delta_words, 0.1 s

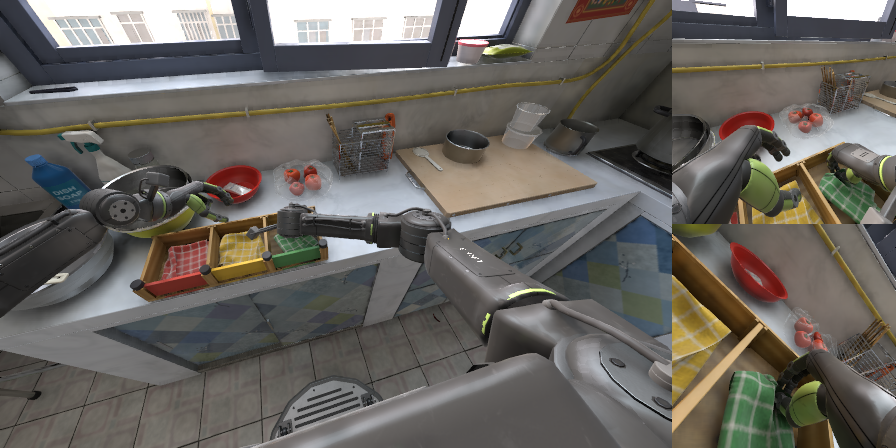R -132 570 487, 8 98 18, -28 -15 95, 0, tips 17 43 121, 23 59 125, 6 57 123, -10 40 59, -21 40 53. L -296 421 429, 59 79 16, 15 9 -99, 47, tips 15 -16 125, 24 -78 125, 7 -78 126, -10 -40 66, -22 -39 59. Base. Head -15 48. Camera 604, 0 74 67, 100 0 0

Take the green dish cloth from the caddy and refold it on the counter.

R near 2t503524488i498485494m499487494r500501498l500501499 L right 0 close 1t500500500i500500500m500500500r500500500l500500499 B500500500 E499500
